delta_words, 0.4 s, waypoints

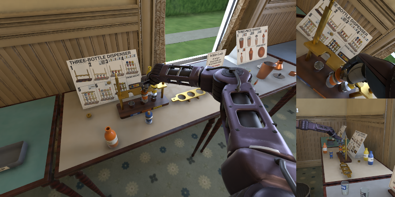R -18 459 559, -7 100 6, -41 -8 91, 5, tips 13 34 104, 18 55 107, 3 49 105, -8 34 56, -18 33 50. Base. Head -23 43. Camera 616, 0 68 73, 100 0 0

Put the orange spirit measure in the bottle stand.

R left 2 up 1 away 2 tipaway 0 close 5t499510496i499494499m500495498r500499499l501500500 B500500500
